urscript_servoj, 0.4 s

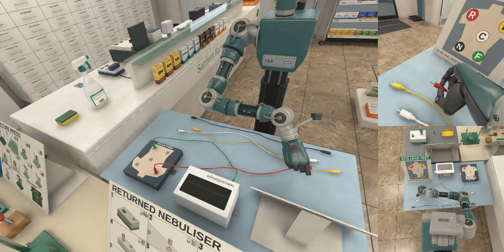R joints 47 12 -80 103 22 -62 77, 421 227 41, -15 40 -91, 94 35 0, 0, tips 18 37 106, 19 57 108, 7 45 63, -10 43 56, -22 42 51. Torso joints 709. Base. Camera 965 116 669, -61 -45 -66, -51 85 -12
servoj([0.8232, 0.2052, -1.4038, 1.7939, 0.3914, -1.0847, 1.3507])
rq_move(255)
set_thumb([0.018, 0.037, 0.106])
set_index([0.019, 0.057, 0.108])
set_middle([0.007, 0.045, 0.063])
set_ring([-0.010, 0.043, 0.056])
set_little([-0.022, 0.042, 0.051])
set_torso([0.709])
set_base([0.000, 0.000, 0.0000])

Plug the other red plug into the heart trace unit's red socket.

servoj([0.8233, 0.2172, -1.3911, 1.8152, 0.3994, -1.1061, 1.3609])
set_thumb([0.021, 0.052, 0.097])
set_index([0.021, 0.044, 0.100])
set_middle([0.007, 0.044, 0.063])
set_ring([-0.010, 0.043, 0.055])
set_little([-0.021, 0.041, 0.051])
set_base([0.000, 0.000, -0.0001])
